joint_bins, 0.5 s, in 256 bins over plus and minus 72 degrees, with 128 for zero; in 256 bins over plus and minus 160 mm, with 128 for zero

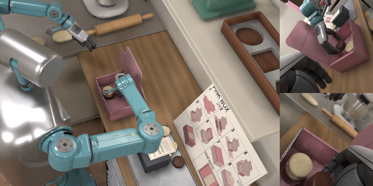R joints 83 20 -97 99 62 -46 26, 442 48 974, 0 0 -100, 47 88 0, 44, tips 15 15 124, 22 74 126, 4 73 126. L joints 68 88 -72 123 107 -38 -50, 409 291 1061, 30 -6 -95, -35 92 -17, 36, tips 15 -21 124, 21 -72 125, 4 -72 125. Torso joints 381. Base. Camera -64 -740 2353, 35 44 -83, 83 -55 6

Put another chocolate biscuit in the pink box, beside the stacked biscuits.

121 126 126 122 124 133 125 76 128 128 128 128 127 128 128 127 128 128 128 128 128 128 128 128 97 128 128 128 128 128 128 128 128 128 128 128 128 128
